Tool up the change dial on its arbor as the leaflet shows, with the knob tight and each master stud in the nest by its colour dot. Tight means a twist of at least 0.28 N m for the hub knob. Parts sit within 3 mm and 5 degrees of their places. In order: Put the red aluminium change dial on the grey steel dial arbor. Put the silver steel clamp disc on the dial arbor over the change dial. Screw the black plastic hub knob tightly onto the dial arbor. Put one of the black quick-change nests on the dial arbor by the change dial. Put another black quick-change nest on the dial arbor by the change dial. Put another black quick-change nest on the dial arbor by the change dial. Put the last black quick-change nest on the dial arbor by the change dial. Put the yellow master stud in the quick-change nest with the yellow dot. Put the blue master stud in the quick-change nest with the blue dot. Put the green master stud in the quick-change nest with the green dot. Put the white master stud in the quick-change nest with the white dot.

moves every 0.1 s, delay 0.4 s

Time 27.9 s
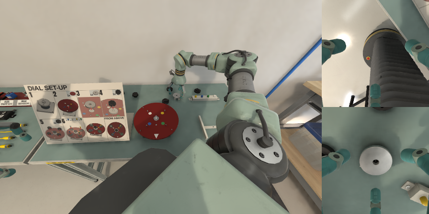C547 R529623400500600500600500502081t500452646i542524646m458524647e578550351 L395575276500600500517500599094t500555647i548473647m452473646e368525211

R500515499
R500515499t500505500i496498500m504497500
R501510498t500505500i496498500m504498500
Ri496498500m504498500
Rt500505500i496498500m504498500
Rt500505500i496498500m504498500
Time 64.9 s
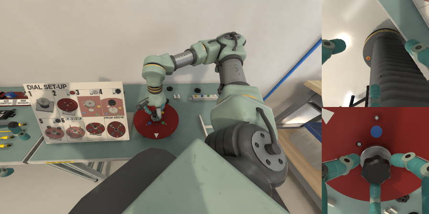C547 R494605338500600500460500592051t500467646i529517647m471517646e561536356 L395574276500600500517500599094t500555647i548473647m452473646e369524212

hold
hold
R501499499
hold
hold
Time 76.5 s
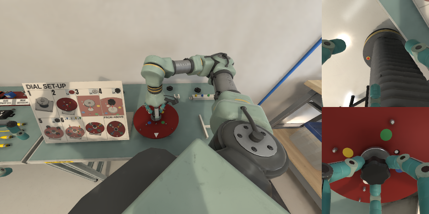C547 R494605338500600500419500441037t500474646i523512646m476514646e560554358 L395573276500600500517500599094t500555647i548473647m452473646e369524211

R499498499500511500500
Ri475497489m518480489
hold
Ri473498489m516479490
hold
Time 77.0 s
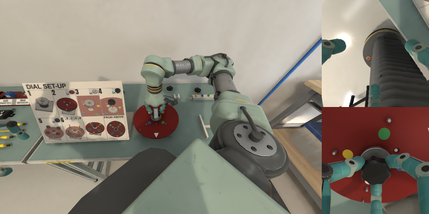C547 R494605338500600500414500449037t500474646i524511646m477515646e560554358 L395573276500600500517500599094t500555647i548473647m452473646e369524211

hold
R500498499500501500500t500509497i487497496m510491496
R500498499500500500500t500499500i500499500m501500500
Rt500498500i501501500m499501500
R500499499500500500500t500497500i502502500m497501500
R500499499t500497500i502503500m496501500
Rt500495500i504505500m494502500
Rt500495500i503505500m495501500
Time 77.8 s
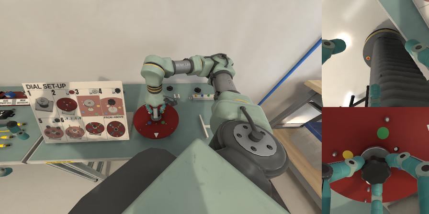C547 R494605338500600500413500451039t500473646i526510646m478516646e560555358 L395573276500600500517500599094t500555647i548473647m452473646e369524211

hold
Rm498499500
Ri500501500
R501499498i500501500
hold
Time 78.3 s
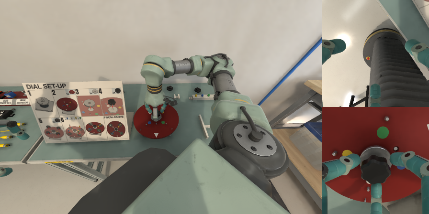C547 R493605338500600500413500451052t500466646i530516646m471518646e560555358 L395573276500600500517500599094t500555647i548473647m452473646e369524211

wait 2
R500492499t500495500i504502500m496502500
R501485500t500489500i509506500m491505500
R501475504i509505500m491505500
R504471511501499500500
R508475527500497500500
R513485544500496500500
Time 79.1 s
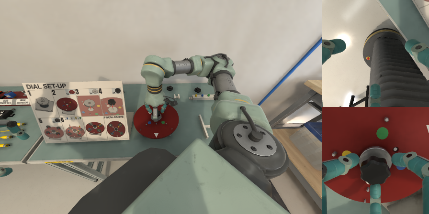C547 R494605338500600500413500451054t500465646i530517646m470517646e560555358 L395573276500600500517500599094t500555647i548473647m452473646e369524211

R518497562500494500500
R521505574500492500500
R523510581501490500500
R524512584501490500500
R524513584501490500500
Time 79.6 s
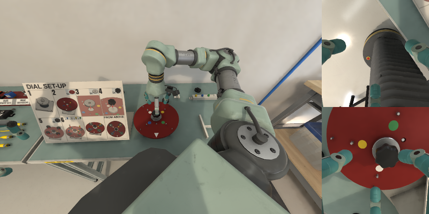C547 R496596346500600500414500449074t500455646i539522646m461522646e564549357 L395573276500600500517500599094t500555647i548473647m452473646e369524212

R524513584501490500500
R523513584501490500500
R523513582502490500500
R521515576502491500500
R519518568502491500500
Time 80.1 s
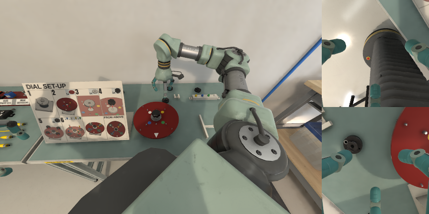C547 R505600378500600499421499439075t500455646i539522646m461523646e570549354 L395573276500600500517500599094t500555647i548473647m452473646e369524211

R515525554501492500500
R511532541501494499500
R507535526502496499500
R503533514
R501523505
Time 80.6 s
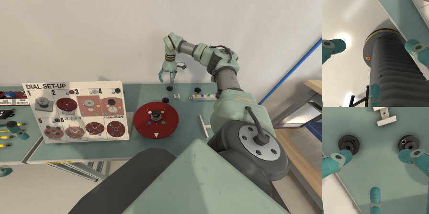C547 R514606411499600499430499429075t500455646i539522646m461522646e560550358 L395573276500600500517500599094t500555647i548473647m452473646e369524211

R500511500501499500500
hold
hold
hold
hold
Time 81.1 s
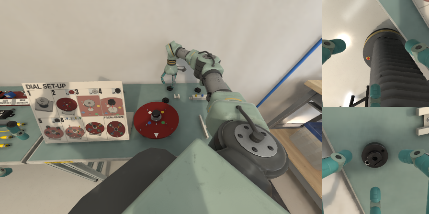C547 R518619423500600500434500425075t500455646i539522646m461522646e549556360 L395573276500600500517500599094t500555647i548473647m452473646e369524211

hold
R499498497
hold
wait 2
R501507498t500502500i498499500m502499500
R502515498t500505500i496498500m504498500
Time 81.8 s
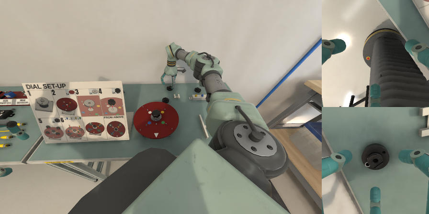C547 R518620424500600500435500424075t500455646i539522646m461522646e549556360 L395573276500600500517500599094t500555647i548473647m452473646e369524211

R502523498
R501522498t500505500i496498500m504498500
R500516498t500505500i496498500m504498500
Rt500505500i496498500m504498500
Rt500505500i496498500m504498500
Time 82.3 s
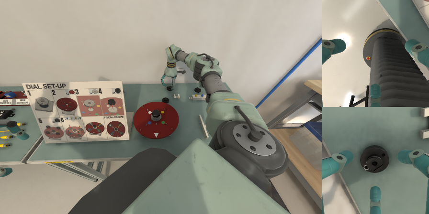C547 R518624423500600500435500424070t500458646i537521647m463521646e549557360 L395573276500600500517500599094t500555647i548473647m452473646e369524211

Rt500505500i496498500m504498500
Rt500505500i496498500m504498500
Rt500504500i496497500m504498500
Rt500499500i496497500m504498500
Rt500499500i496497500m504497500
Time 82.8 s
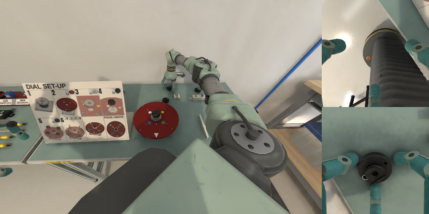C547 R518629423500600500435500424057t500465646i532519647m468519646e548561359 L395573276500600500517500599094t500555647i548473647m452473646e369524211

Ri496498500m504497500
Rt500501500i498500500m501499500
Rt500507498i491496497m508496497
Rt500513496i484492494m515492494
Rt500516494i480489491m519489491
R500497498t500515495
R500492497
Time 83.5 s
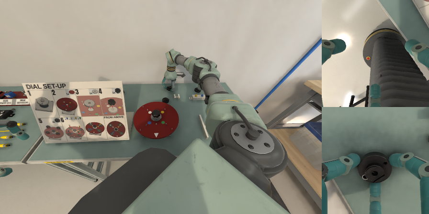C547 R518629423500600500435500424046t500468646i527515647m474515646e548561360 L395573276500600500517500599094t500555647i548473647m452473646e369524211

R499484496500499500500
R498475488500494500500
R496470479500487500500
R494469466500476500500
R491471455500466500500
R489473445500456500500
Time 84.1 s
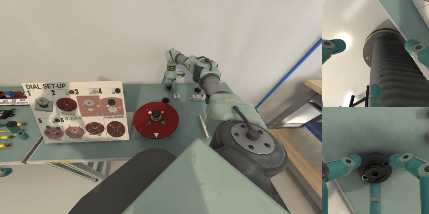C547 R518627423500600500435500424044t500469646i526515646m474515646e549560359 L395573276500600500517500599094t500555647i548473647m452473646e369524211

R490476438500450500500
R490476434500446500500
R492476432499445500500
R493476431499445500500
R494476431499445500500
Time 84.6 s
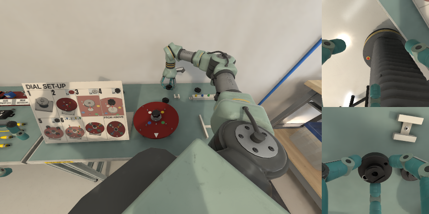C547 R514616408500600501472501404044t500469646i526515646m474515646e562554357 L395573276500600500517500599094t500555647i548473647m452473646e369524211

R494479432499446500500
R494482433499447500500e509490495
R495488437499452500500e507491496
R495493443499459500500
R496501454499472500500m519491492
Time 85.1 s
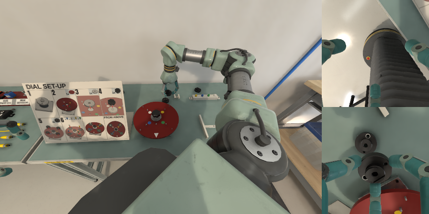C547 R511607380500600501548501412044t500469646i526515646m474515646e575549352 L395573276500600500517500599094t500555647i548473647m452473646e369524211

R497505465499483500500
R499506479
R499503490500497500500
hold
hold
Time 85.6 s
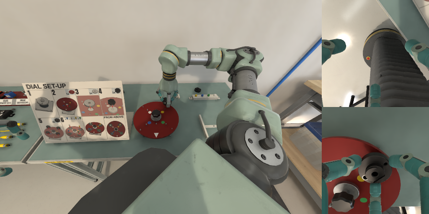C547 R509604359500600501588501452044t500469646i526515646m474515646e579546350 L395573276500600500517500599094t500555647i548473647m452473646e369524212

hold
hold
hold
R501498499
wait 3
R500502499
R500506499
R500509499
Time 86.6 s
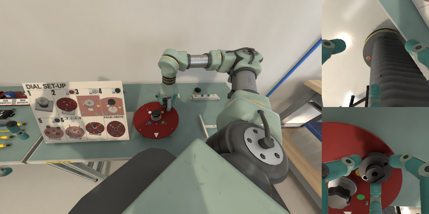C547 R508606354500600500591500458044t500469646i526515646m474515646e579547350 L395573276500600500517500599094t500555647i548473647m452473646e369524211

R500509499
hold
R501502499
hold
hold
R500498499
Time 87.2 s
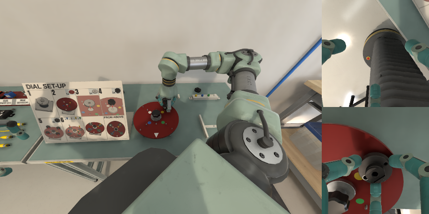C547 R508609354500600500591500458044t500470646i526515646m475516646e579548350 L395573276500600500517500599094t500555647i548473647m452473646e369524211

hold
R500499499t500507498i490495497m509494497
Rt500499500i499500500m501500500
R500500499t500498500i501501500m499501500
Rt500497500i502501500m498501500
Rt500497500i503502500m497502500
Rt500496500i505503500m496502500
Ri504502500m496502500
